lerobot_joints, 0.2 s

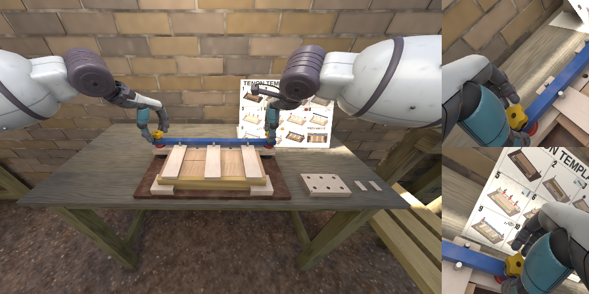R joints 138 43 -93 114 64 -81 75, 762 -96 130, 0 -2 -100, 100 -4 0, 52, tips 21 22 153, 30 95 154, 6 94 154. L joints 139 74 -93 120 76 -66 38, 699 325 129, -1 -1 -100, -98 20 1, 52, tips 22 -22 153, 30 -94 155, 6 -95 154. Torso joints 276. Camera 265 14 419, 79 12 -60, 15 -99 0
{"right_j1.pos": 138.5, "right_j2.pos": 43.3, "right_j3.pos": -93.4, "right_j4.pos": 113.8, "right_j5.pos": 64.5, "right_j6.pos": -81.2, "right_j7.pos": 74.9, "right_grip.pos": 44, "right_thumb_x.pos": 21.1, "right_thumb_y.pos": 21.5, "right_thumb_z.pos": 152.8, "right_index_x.pos": 29.6, "right_index_y.pos": 94.6, "right_index_z.pos": 154.3, "right_middle_x.pos": 5.9, "right_middle_y.pos": 94.2, "right_middle_z.pos": 154.4, "left_j1.pos": 139.4, "left_j2.pos": 74.1, "left_j3.pos": -93.2, "left_j4.pos": 119.9, "left_j5.pos": 76.3, "left_j6.pos": -66.1, "left_j7.pos": 38.3, "left_grip.pos": 44, "left_thumb_x.pos": 21.5, "left_thumb_y.pos": -21.8, "left_thumb_z.pos": 153.0, "left_index_x.pos": 29.5, "left_index_y.pos": -94.2, "left_index_z.pos": 154.6, "left_middle_x.pos": 5.5, "left_middle_y.pos": -94.8, "left_middle_z.pos": 154.0, "t1.pos": 275.8}

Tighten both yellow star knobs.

{"right_j1.pos": 136.4, "right_j2.pos": 47.5, "right_j3.pos": -91.4, "right_j4.pos": 112.5, "right_j5.pos": 70.9, "right_j6.pos": -68.3, "right_j7.pos": 51.3, "right_grip.pos": 44, "right_thumb_x.pos": 21.1, "right_thumb_y.pos": 21.7, "right_thumb_z.pos": 152.9, "right_index_x.pos": 29.6, "right_index_y.pos": 94.6, "right_index_z.pos": 154.2, "right_middle_x.pos": 6.1, "right_middle_y.pos": 94.9, "right_middle_z.pos": 154.5, "left_j1.pos": 138.9, "left_j2.pos": 70.9, "left_j3.pos": -92.8, "left_j4.pos": 123.0, "left_j5.pos": 65.5, "left_j6.pos": -78.1, "left_j7.pos": 63.9, "left_grip.pos": 44, "left_thumb_x.pos": 21.5, "left_thumb_y.pos": -22.0, "left_thumb_z.pos": 153.0, "left_index_x.pos": 29.5, "left_index_y.pos": -94.0, "left_index_z.pos": 154.5, "left_middle_x.pos": 5.5, "left_middle_y.pos": -94.8, "left_middle_z.pos": 153.9, "t1.pos": 277.0}
